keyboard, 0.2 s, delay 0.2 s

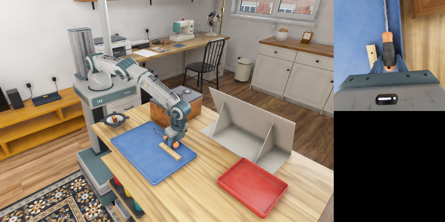R 32 695 804, -14 98 17, 78 0 63, 38. Base. Camera 718, 0 53 85, 100 0 0

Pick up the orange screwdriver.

> s1 x1
